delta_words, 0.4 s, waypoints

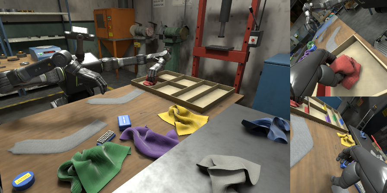R -251 338 802, 14 99 1, 99 -14 10, 45, tips 15 16 124, 21 77 126, 4 77 126, -13 78 122, -28 80 109. L 45 435 1246, -15 97 -19, 71 24 66, 8, tips 18 -37 123, 22 -62 126, 4 -59 126, -13 -54 122, -27 -54 109. Base. Camera 1272, -1 42 91, 100 2 0

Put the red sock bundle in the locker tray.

R right 0 open 1t500500501i500500500m500500500r500500500l500499500 L right 8 up 1 away 6 close 1t498503501i499501499m500498499r501493499l500492500 B500500500
